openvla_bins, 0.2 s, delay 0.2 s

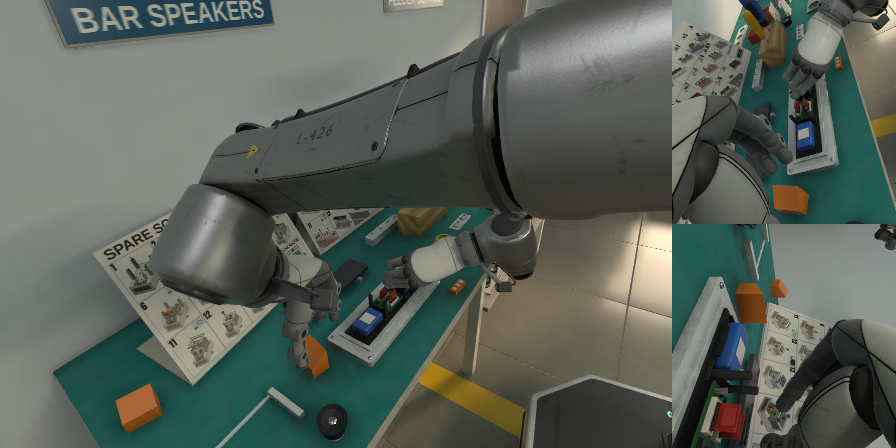R 123 112 733, -48 26 84, -82 20 -53, 10, tips 16 32 134, 16 70 135, 6 46 80, -11 43 71. L -26 143 463, 11 86 49, -30 50 -81, 66, tips 12 -10 134, 26 -92 135, 7 -92 135, -11 -44 71. Base. Camera 565, -11 -87 -49

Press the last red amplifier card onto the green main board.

127 127 128 116 141 135 19 128 129 128 128 128 128 128 128 128 128 128 127 128 128 128 128 128 128 163 128 128 128 128 128 128 128 128 128 128 128 128 128 128 128
